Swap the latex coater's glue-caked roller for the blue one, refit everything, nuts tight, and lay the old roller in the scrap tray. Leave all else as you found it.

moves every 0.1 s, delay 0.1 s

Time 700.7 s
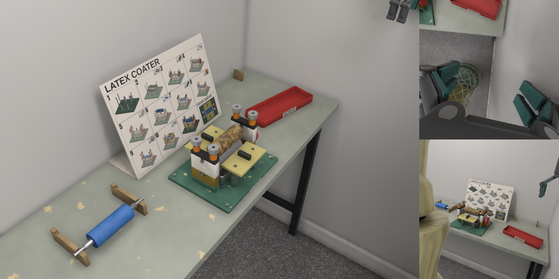C539 R637599509500600500575500566112e675489408

hold
R490500503
R475500508
R464504512
R460509513
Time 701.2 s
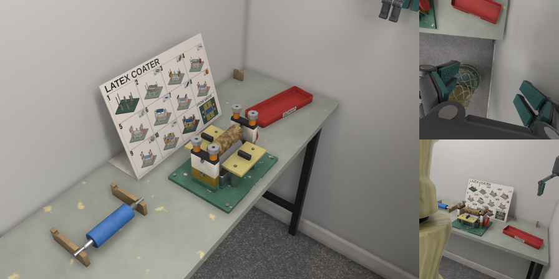C539 R632599511500600500575501566112e672490410

R463516511501500500500
R467524510
R474529508501504500500e473514515
R482531506500510500500e476513512
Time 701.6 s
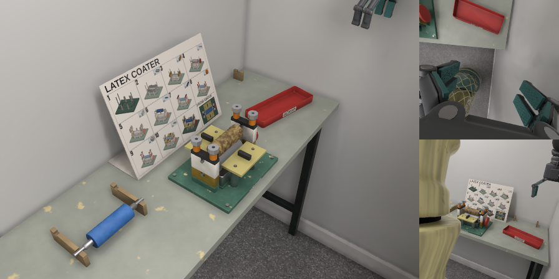C539 R616605516500600500575500566112e661495417

R489525503500523501500e484509509
R495515501501536501500e485508500
R498509501501544501500e487506497
R498508500501546501500e497502502
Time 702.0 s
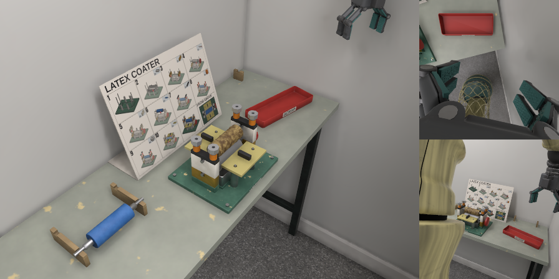C539 R611616518500600500593500537112e652500421

R498509500500547500500e501501505
R500509500500547500500e499502504
R499508500501546500500e497502503
R498508500501546501500e497502503
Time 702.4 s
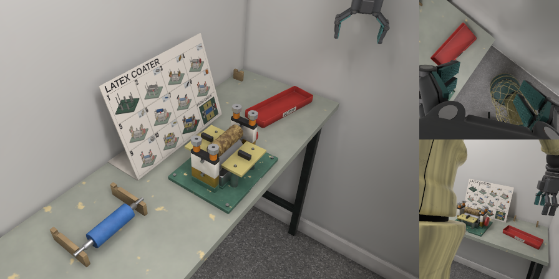C539 R610620518500600500592500460112e650502422

R498508500500546501500e497502503
R499508500500546501500e497502504
R500508500500546500500e501501506
R500509500500546500500e501501506
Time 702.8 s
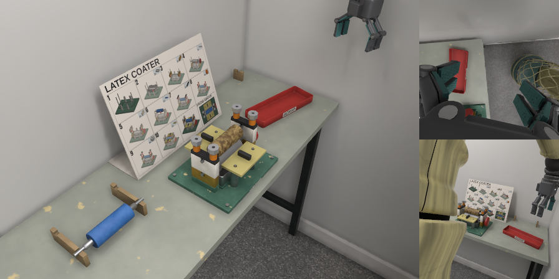C539 R609624518500600500545500410112e649503423

R500508500500546500500e499502504
R500508500500546500500e497502502
R499507500501546500500e496503501
R500506500501547500500e496502501
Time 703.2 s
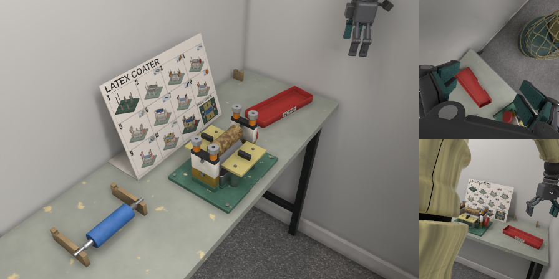C539 R609628518500600500477500403112e648504425

R500504499500536501500e498501501
R500502499500517501500e500500501
R500500500500504500500
hold
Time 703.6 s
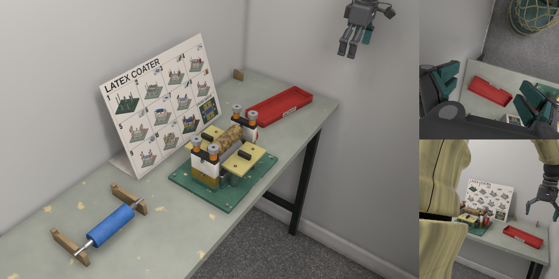C539 R609629518500600500439500421112e647504426

hold
Re505498503
Re513495509
Re518493513
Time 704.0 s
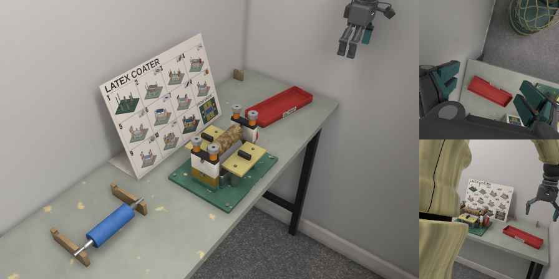C539 R609629518500600500439500421112e648504426

Re518494512
hold
R499500499
hold
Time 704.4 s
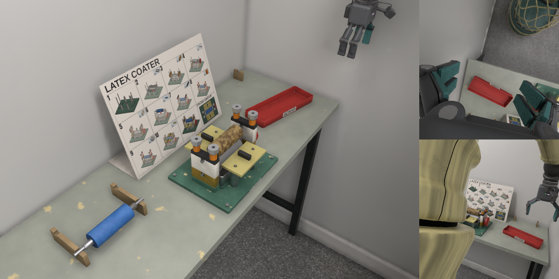C539 R609629518500600500439500421112e654502430

hold
hold
hold
B500500503
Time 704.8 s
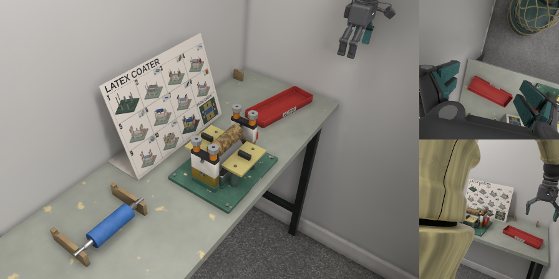C539 R609629518500600500439500421112e654502430

B500500509
B500500516
B500500523
R499500499 B500500529
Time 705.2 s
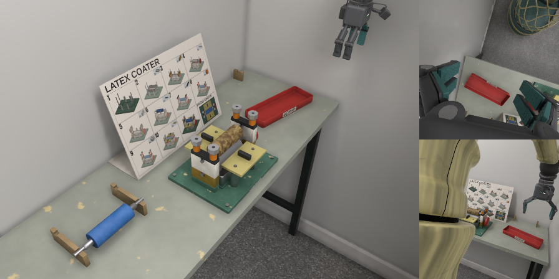C539 R605629516500600500441500419112e652502430

B500500535
R499500499 B500500541
B500500547
B500500552
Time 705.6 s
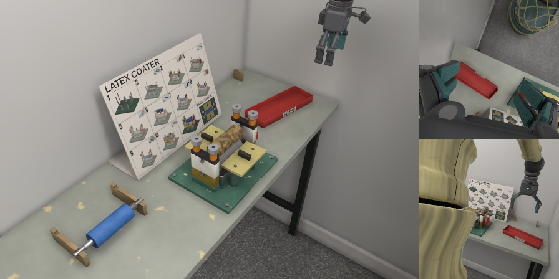C539 R585629506500600500451500413112e643502426

B500500558
B500500563
R499500499 B500500566
B500500570
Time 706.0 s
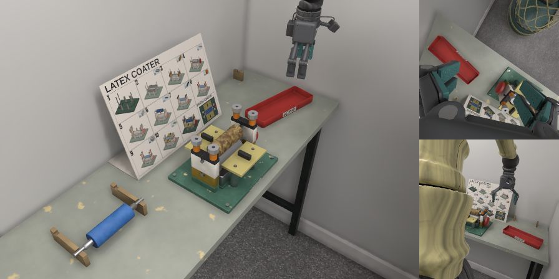C539 R558629486500600500468500405112e630502419

B500500574
R500499499 B500500578
B500500580
B500500582
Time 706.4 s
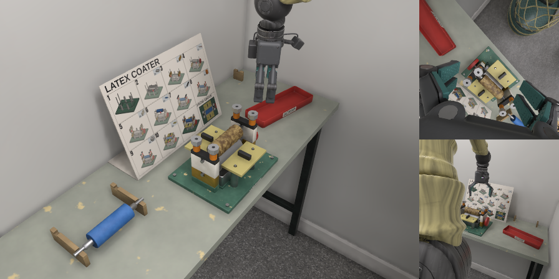C539 R533629459500600500487500401112e616502405

B500500584
B500500585
B500500585
B500500585
